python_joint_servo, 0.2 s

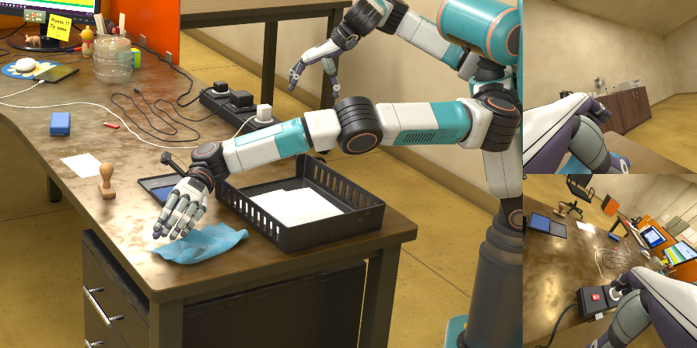R joints 127 14 -82 102 -105 97 -93, 548 80 170, -1 0 -100, 100 0 -1, 93, tips 15 -10 122, 21 103 119, 4 105 123, -13 105 119, -28 101 98. L joints -63 144 25 34 61 -67 137, 710 709 54, 31 67 -68, 36 -74 -56, 70, tips 15 -5 122, 21 -90 123, 4 -90 123, -13 -91 119, -27 -90 104. Torso joints 142. Camera 167 2120 858, 22 -89 -41, -96 -26 5
right.servo_j([2.221, 0.238, -1.428, 1.785, -1.825, 1.700, -1.630])
right.gripper.move(0.093)
right.move_thumb(0.015, -0.010, 0.122)
right.move_index(0.021, 0.103, 0.119)
right.move_middle(0.004, 0.105, 0.123)
right.move_ring(-0.013, 0.105, 0.119)
right.move_little(-0.028, 0.101, 0.098)
left.servo_j([-1.096, 2.507, 0.443, 0.602, 1.058, -1.175, 2.385])
left.gripper.move(0.070)
left.move_thumb(0.015, -0.005, 0.122)
left.move_index(0.021, -0.090, 0.123)
left.move_middle(0.004, -0.090, 0.123)
left.move_ring(-0.013, -0.091, 0.119)
left.move_little(-0.027, -0.090, 0.104)
torso.move(0.142)

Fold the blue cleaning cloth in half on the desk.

right.servo_j([2.216, 0.236, -1.433, 1.784, -1.829, 1.697, -1.630])
left.servo_j([-0.917, 2.447, 0.390, 0.852, 1.011, -1.240, 2.422])
left.move_middle(0.004, -0.091, 0.123)
left.move_little(-0.027, -0.091, 0.104)
torso.move(0.145)
